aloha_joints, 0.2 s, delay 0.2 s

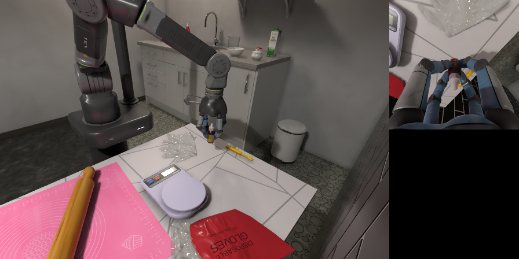R joints 14 35 55 105 147 -58 161, 433 231 102, 0 0 -100, 28 96 0, 22, tips 0 -18 146, 20 0 146, 0 20 146, -19 0 147. Camera 830 -249 482, -61 61 -51, 69 72 2
[0.249, 0.605, 0.954, 1.829, 2.563, -1.014, 2.802, 0.14, 0.000, -0.018, 0.146, 0.020, 0.000, 0.146, 0.000, 0.020, 0.146, -0.019, 0.000, 0.147]

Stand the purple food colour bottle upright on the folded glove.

[0.481, 0.345, 1.149, 2.192, 2.718, -0.850, 2.794, 0.04, 0.000, -0.009, 0.142, 0.006, 0.000, 0.140, 0.000, 0.006, 0.140, -0.004, 0.000, 0.139]
